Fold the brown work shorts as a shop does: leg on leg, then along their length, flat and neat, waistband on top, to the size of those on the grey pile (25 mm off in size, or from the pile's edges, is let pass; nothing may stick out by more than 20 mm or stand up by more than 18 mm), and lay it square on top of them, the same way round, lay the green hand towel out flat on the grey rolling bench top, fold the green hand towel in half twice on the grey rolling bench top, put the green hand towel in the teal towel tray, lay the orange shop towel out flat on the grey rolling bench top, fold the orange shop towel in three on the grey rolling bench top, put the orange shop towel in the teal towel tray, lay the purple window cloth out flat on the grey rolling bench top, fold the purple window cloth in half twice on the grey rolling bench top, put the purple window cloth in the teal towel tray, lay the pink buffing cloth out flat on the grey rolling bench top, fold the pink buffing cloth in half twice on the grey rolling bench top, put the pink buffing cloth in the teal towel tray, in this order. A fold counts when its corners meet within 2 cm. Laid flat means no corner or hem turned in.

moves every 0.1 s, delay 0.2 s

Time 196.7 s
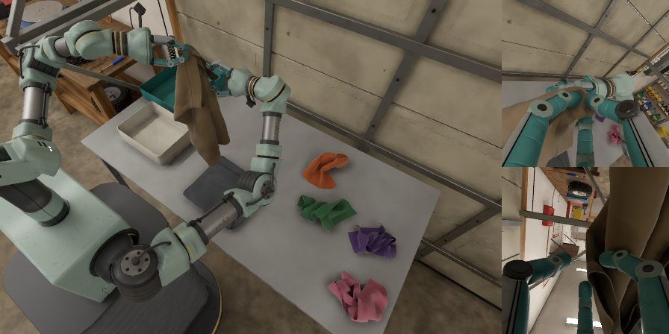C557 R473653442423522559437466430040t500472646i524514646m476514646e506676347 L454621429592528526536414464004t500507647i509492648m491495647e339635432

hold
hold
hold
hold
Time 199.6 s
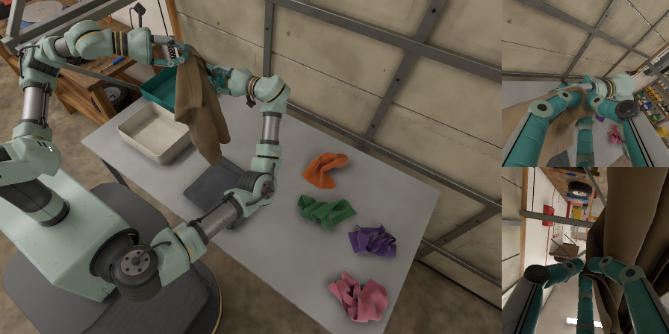C557 R473653442423522559437466430006t500489647i510506647m491505648e506676347 L454621429592528526536414464004t500507647i509492648m491495647e339635432

R499499498t500506499i493496498
R497499498t500507499i492495498m503498498
R496499497t500505498i493497497m507495496
R495499496t500518490i477488484m525485483
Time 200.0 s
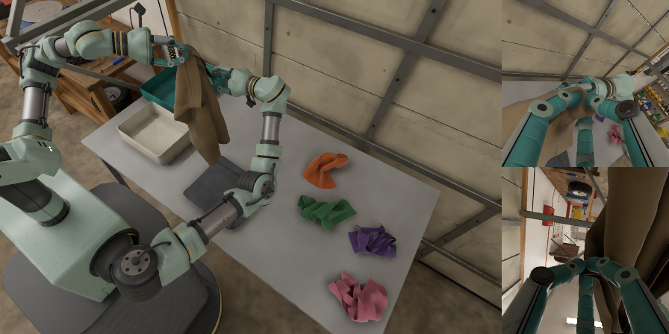C557 R473653442423522559437466430003t500491648i509504649m491506650e506676347 L454621429592528526536414464004t500507647i509492648m491495647e339635432

R496499495t500528479i465481467m539477465
R496499495t500535472i459479456m544473453
R496498495i460481458
Rt500533474i461482459
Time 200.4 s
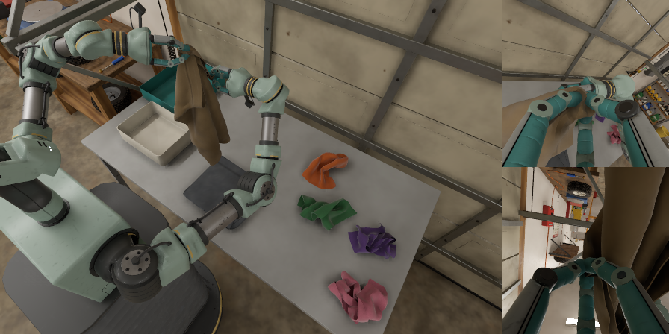C557 R471653441423522559437466430000t500495647i506499646m494507649e506678347 L454621429592528526536414464004t500507647i509492648m491495647e339635432

R499499499t500531475m537473456
R498500499t500518484i467496470m518472471
Rt500513489i472498476m508476483
Ri471498474m508476482
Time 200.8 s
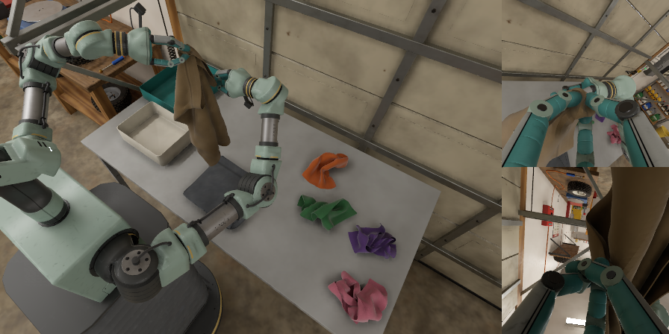C557 R471653441423522559437466430019t500512636i497484636m524506632e506678347 L454622429592528526536414464004t500507647i509492648m491495647e339635432

Rt500511491i466496470m507475482
Rt500510492
Rm506476483
Rt500507494i469499472m502480489
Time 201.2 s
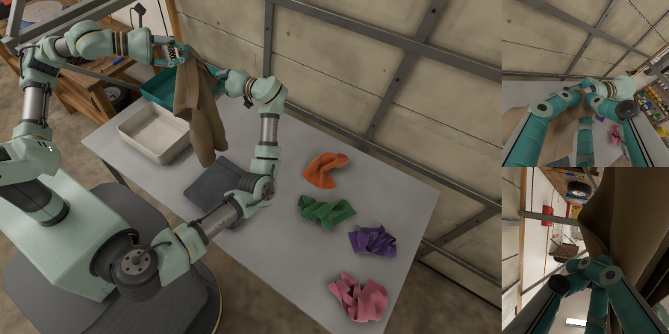C557 R471653441423522559437466430025t500517634i499484639m528504630e506678347 L454622429592528526536414464004t500507647i509492648m491495647e339635432

Ri470500473
hold
hold
Ri470499474
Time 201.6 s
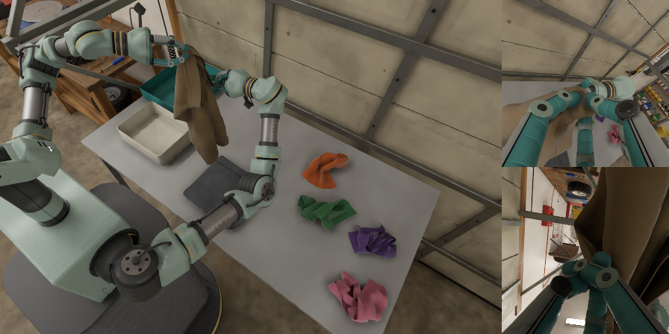C557 R471653441423522559437466430030t500519633i496481636m530501627e506678347 L454621429592528526536414464004t500507647i509492648m491495647e339635432

hold
hold
hold
hold
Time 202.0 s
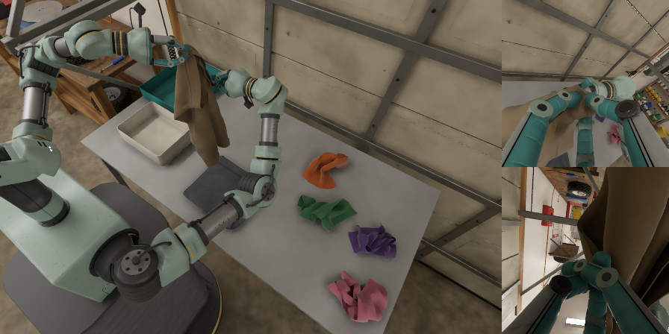C557 R471653441423522559437466430030t500519634i495481636m530501627e506678347 L454621429592528526536414464004t500507647i509492648m491495647e339635432

Ri470500474
hold
hold
hold
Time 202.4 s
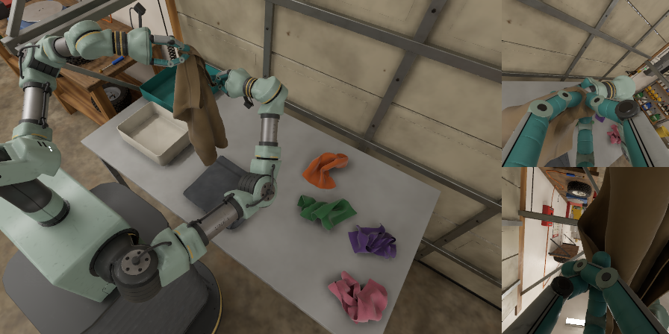C557 R471653441423522559437466430031t500520633i496481636m530501627e506678347 L454621429592528526536414464004t500507647i509492648m491495647e339635432

hold
hold
hold
hold
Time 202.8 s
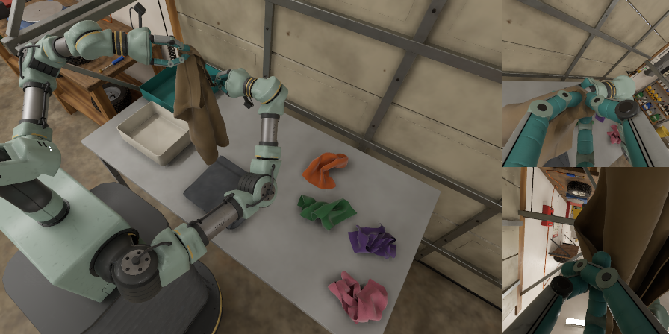C557 R471653441423522559437466430030t500519633i496481636m530501627e506678347 L454621429592528526536414464004t500507647i509492648m491495647e339635432

hold
hold
hold
hold
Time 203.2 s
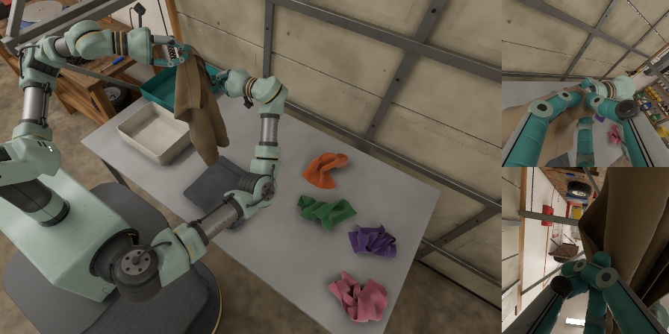C557 R471653441423522559437466430031t500520633i496480636m530501627e506678347 L454621429592528526536414464004t500507647i509492648m491495647e339635432

hold
hold
hold
hold
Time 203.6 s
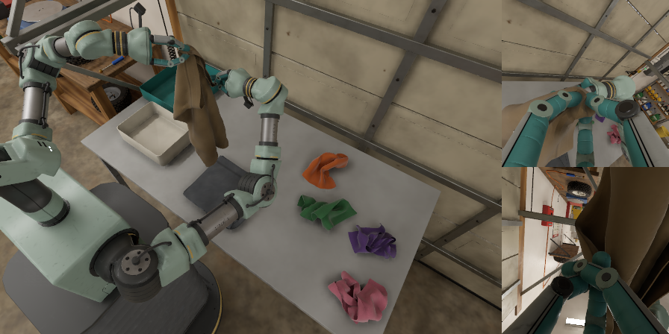C557 R471653441423522559437466430031t500520633i495481636m530501627e506678347 L454621429592528526536414464004t500507647i509492648m491495647e339635432

hold
hold
hold
hold
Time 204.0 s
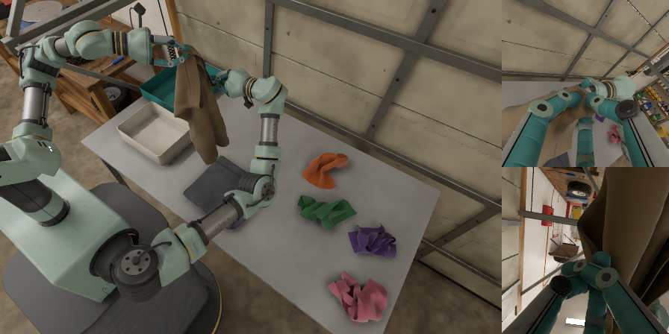C557 R471653441423522559437466430030t500519634i495480636m530500627e506678347 L454621429592528526536414464004t500507647i509492648m491495647e339635432

hold
hold
R505498496t500502497i476499479m500487493
R511497494t500482508i496511498m480498509
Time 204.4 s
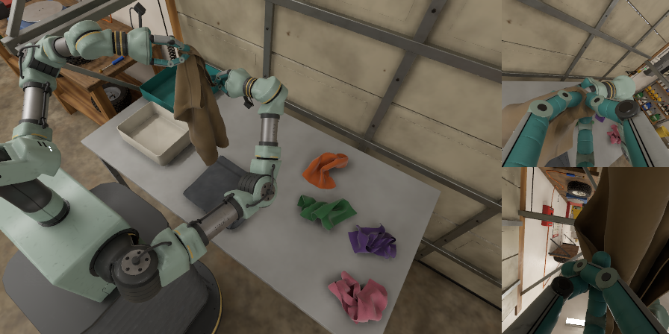C557 R471653441423522559437466430031t500520633i495480636m530500627e506678347 L454621429592528526536414464004t500507647i509492648m491495647e339635432

R518497490t500454515i527528511m452516520
R521496487500501500500t500435515i544542511m432524520
R524497482500505500500t500443512i539543510m436521518
R525497478500509500500t500469502i526526502m460513504
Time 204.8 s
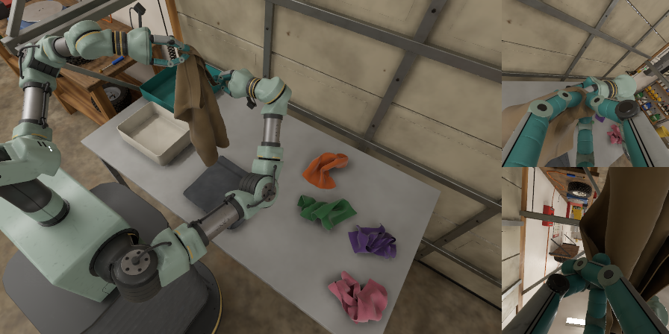C557 R474653439423522559437466430023t500513635i502479636m525503628e507677345 L454621429592528526536414464004t500507647i509492648m491495647e339635432

R523499473500514500500t500489499i512511499
R519499471500517500500
R514500470500517500500
R509501471501516500500t500498499m499501500
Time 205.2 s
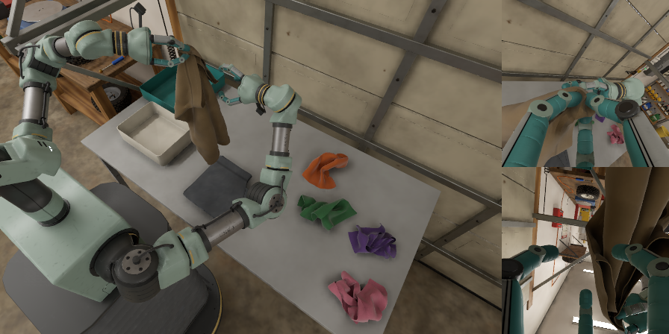C557 R485652432431522569429466439078t500454648i541523647m460523647e515682334 L454621429592528526536414464004t500507647i509492648m491495647e339635432

R505501476501512500500
R501501482500509500500
R499500490500505500500
R499500495
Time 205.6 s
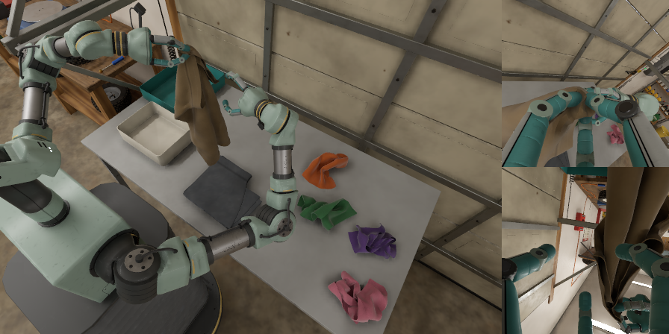C557 R489653423445522581418466453081t500451646i542524647m458524647e520688323 L454621429592528526536414464004t500507647i509492648m491495647e339635432

hold
hold
hold
hold
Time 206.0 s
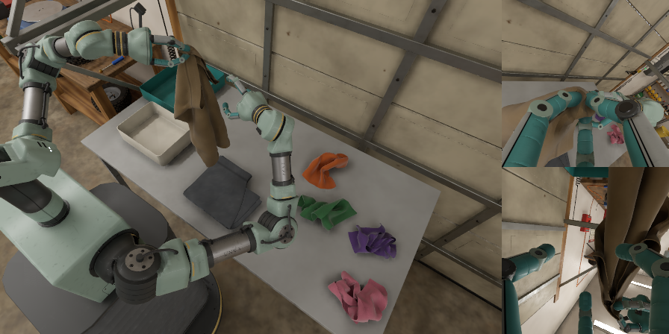C557 R489653421448522582417466456081t500451646i542524646m458524647e520689322 L454621429592528526536414464004t500507647i509492648m491495647e339635432

hold
hold
R498498499
hold
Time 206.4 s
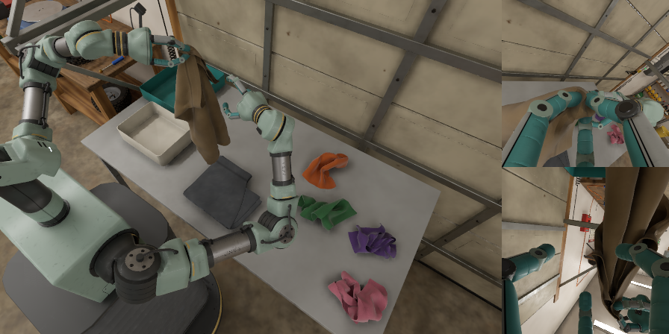C557 R489653421448522582417466456081t500451646i542524646m458524647e520689322 L454621429592528526536414464004t500507647i509492648m491495647e339635432

hold
hold
hold
hold
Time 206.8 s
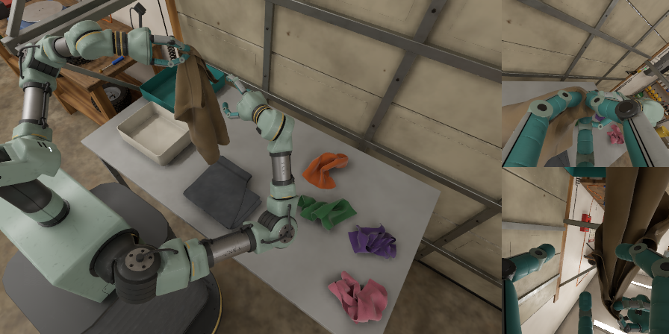C557 R489653421448522582417466456081t500451646i542524646m458524647e520689322 L454621429592528526536414464004t500507647i509492648m491495647e339635432

hold
hold
hold
hold
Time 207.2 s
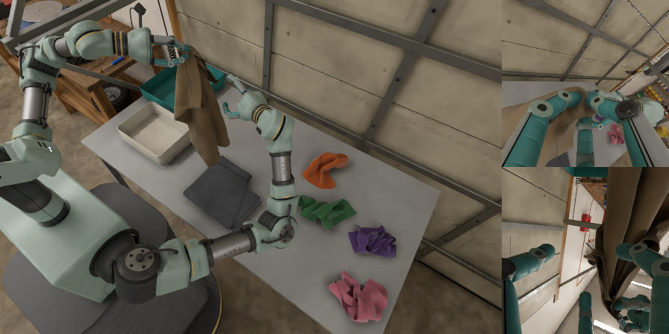C557 R489653421448522582417466456081t500451646i542524646m458524647e520689322 L454621429592528526536414464004t500507647i509492648m491495647e339635432

hold
hold
hold
hold
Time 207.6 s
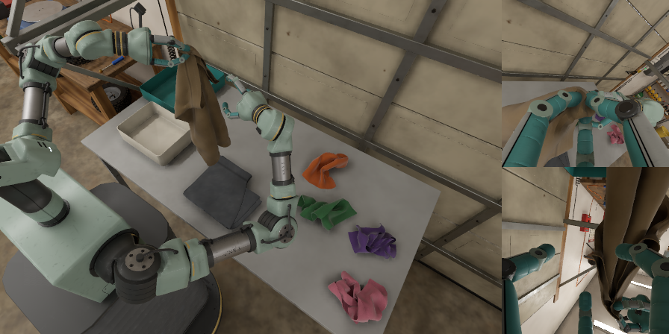C557 R489653421448522582417466456081t500451646i542524646m458524647e520689322 L454621429592528526536414464004t500507647i509492648m491495647e339635432

hold
hold
hold
hold
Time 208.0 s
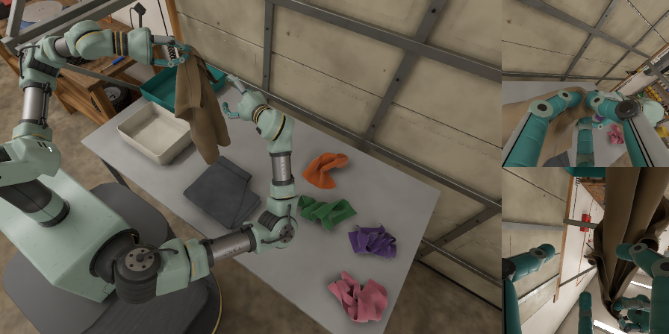C557 R489653421448522582417466456081t500451646i542524646m458524647e520689322 L454621429592528526536414464004t500507647i509492648m491495647e339635432

hold
hold
hold
hold
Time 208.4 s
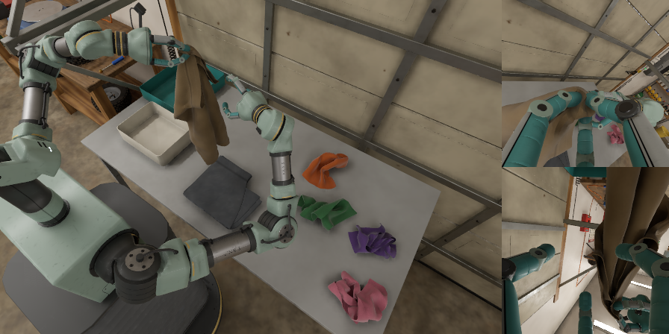C557 R489653421448522582417466456081t500451646i542524646m458524647e520689322 L454621429592528526536414464004t500507647i509492648m491495647e339635432

hold
hold
hold
hold
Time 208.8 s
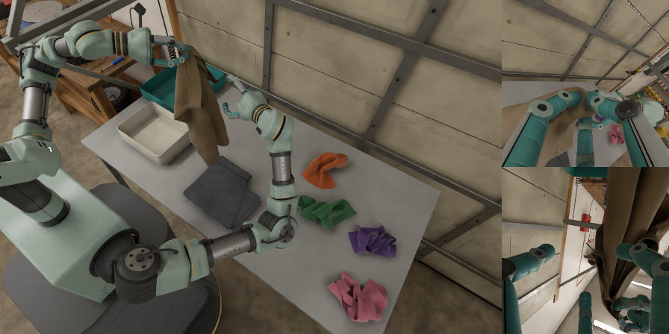C557 R489653421448522582417466456081t500451646i542524646m458524647e520689322 L454621429592528526536414464004t500507647i509492648m491495647e339635432

hold
hold
hold
hold
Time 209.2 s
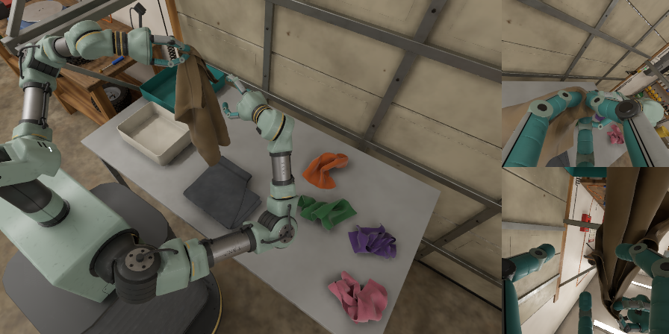C557 R489653421448522582417466456081t500451646i542524646m458524647e520689322 L454621429592528526536414464004t500507647i509492648m491495647e339635432

hold
hold
hold
hold
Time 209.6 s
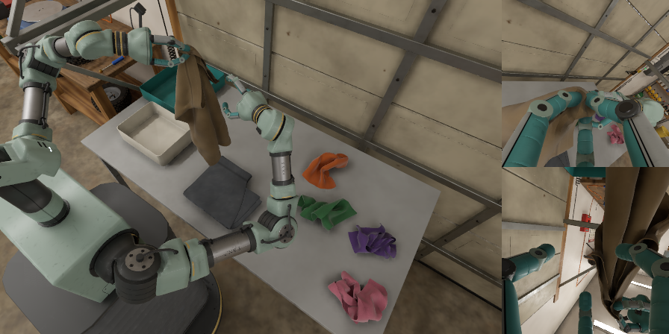C557 R489653421448522582417466456081t500451646i542524646m458524647e520689322 L454621429592528526536414464004t500507647i509492648m491495647e339635432

hold
hold
hold
hold
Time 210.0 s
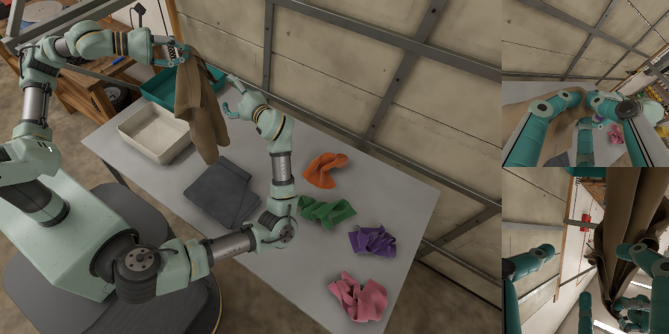C557 R489653421448522582417466456081t500451646i542524646m458524647e520689322 L454621429592528526536414464004t500507647i509492648m491495647e339635432

hold
hold
hold
hold
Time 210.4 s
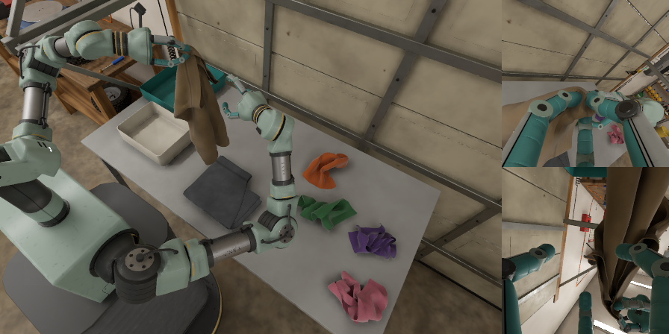C557 R489653421448522582417466456081t500451646i542524646m458524647e520689322 L454621429592528526536414464004t500507647i509492648m491495647e339635432

hold
hold
hold
hold
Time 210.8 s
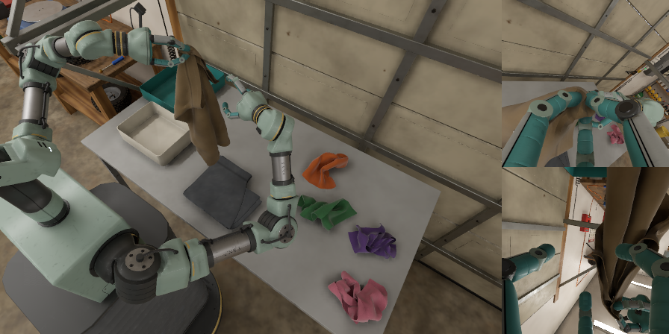C557 R489653421448522582417466456081t500451646i542524646m458524647e520689322 L454621429592528526536414464004t500507647i509492648m491495647e339635432

hold
hold
hold
hold
hold
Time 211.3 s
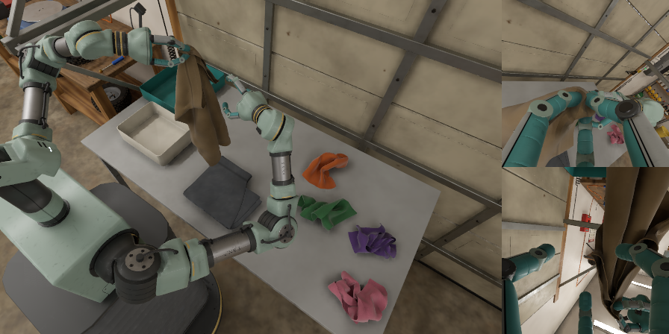C557 R489653421448522582417466456081t500451646i542524646m458524647e520689322 L454621429592528526536414464004t500507647i509492648m491495647e339635432

hold
hold
hold
hold
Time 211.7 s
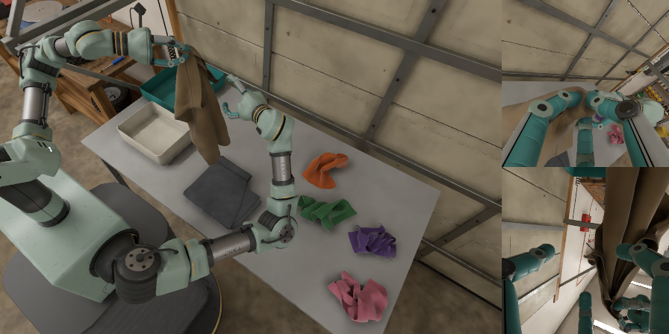C557 R489653421448522582417466456081t500451646i542524646m458524647e520689322 L454621429592528526536414464004t500507647i509492648m491495647e339635432

hold
hold
hold
hold
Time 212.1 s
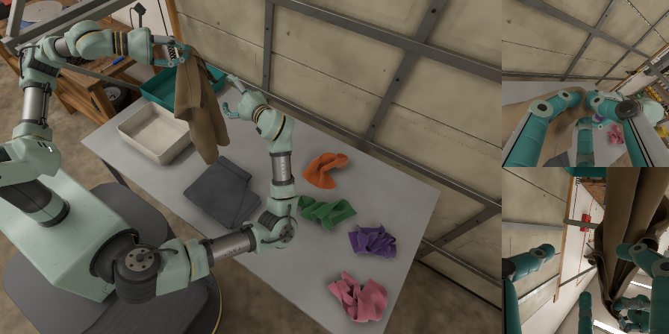C557 R489653421448522582417466456081t500451646i542524646m458524647e520689322 L454621429592528526536414464004t500507647i509492648m491495647e339635432

R501500494 L503498504501500502500
R503502489500501500500 L507499511501499504500
R507505481 L514500520502499507500
R510508476500502500500 L518501526502499509500
R513511471500502500500e504515476 L523504531503498512500
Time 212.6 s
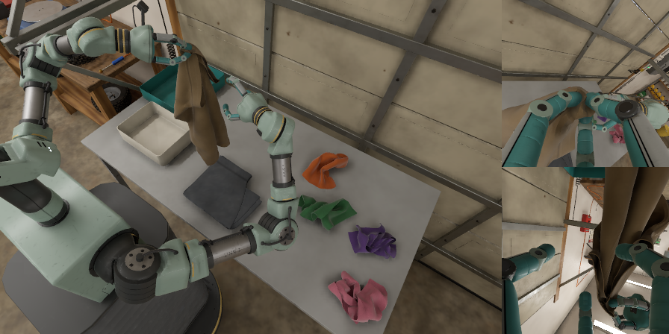C557 R490654419448522583416466457081t500451646i542524646m458524647e521690319 L456622433591532527540416464004t500507647i509492648m491495647e341634432

R513514469500503500500 L525507533503498514500
R514517467 L525510534504497515500
R515519465500503500500 L522512535504497515500
R515522464500503500500 L520513534504497516500
